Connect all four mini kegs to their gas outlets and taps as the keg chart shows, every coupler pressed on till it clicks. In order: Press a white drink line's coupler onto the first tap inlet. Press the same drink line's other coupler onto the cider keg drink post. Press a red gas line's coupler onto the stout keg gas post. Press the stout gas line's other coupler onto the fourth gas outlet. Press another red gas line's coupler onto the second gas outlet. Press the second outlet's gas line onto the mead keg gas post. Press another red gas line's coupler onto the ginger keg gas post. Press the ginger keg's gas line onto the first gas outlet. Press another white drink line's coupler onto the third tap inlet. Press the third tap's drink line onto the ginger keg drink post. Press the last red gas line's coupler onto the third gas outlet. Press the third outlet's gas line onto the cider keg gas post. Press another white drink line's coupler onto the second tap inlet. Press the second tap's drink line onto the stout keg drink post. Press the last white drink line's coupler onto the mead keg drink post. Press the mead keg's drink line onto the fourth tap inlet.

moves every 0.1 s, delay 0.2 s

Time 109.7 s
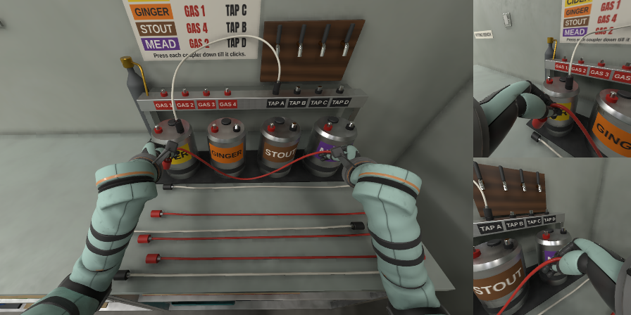C545 R557588333459569560576489565000t511549601i518536603m503538605e584614248 L455584333543568560576508435000t510458604i517464603m503460605e412612258 E500532

R505513496497495494500 L491516497496504506500
R504511496496495494500 L492514497497505506500
R503510496496495494500 L492512497496505506500
R502509497496495494500 L492512497496505506500
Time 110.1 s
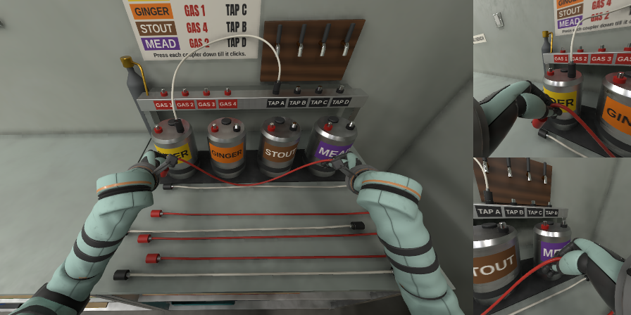C545 R560594332462575553569485571000t511549601i518536603m503538605e591613243 L452591332540575553570512430000t510458604i517464603m503460605e404611254 E500532

R502508497496495493500 L493511498496505506500
R502508497496495493500 L494511498496505506500
R502508497496495493500 L495510497496505506500e499491512
R502507496496495493500 L494508496496505506500
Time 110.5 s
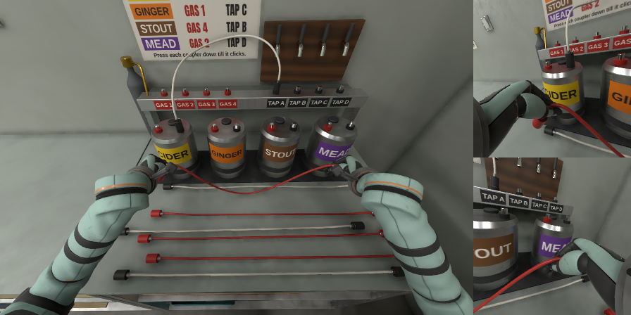C545 R562599331466582546562483576000t511549601i518536603m503538605e595610242 L449596332536582545563514424000t510458604i517464603m503460605e399609253 E500532

R501506496496495494500 L494507497496505506500
R501505497496495494500 L494508498496505506500
R501505498496495493500 L494508498496505506500
R500505498496495493500 L493508498496505506500
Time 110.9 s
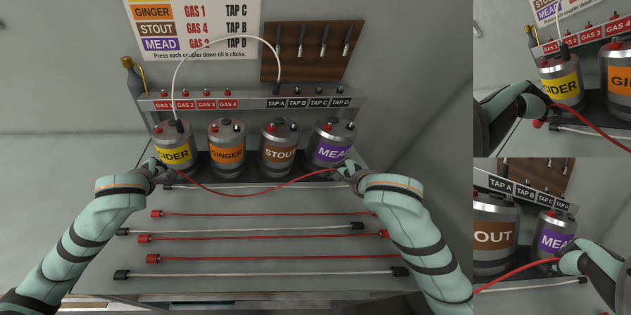C545 R565602330471587539554482582000t511549601i518536603m503538605e599608241 L447600331531587537556515418000t510458604i517464603m503460605e395607253 E500532

R500505498496495494500 L494508498496505506500
R500505497496495494500 L495508498496504506500
R501504497496495493500 L495507498496504506500
R501504497496495493500i496479486 L495507499496505506500
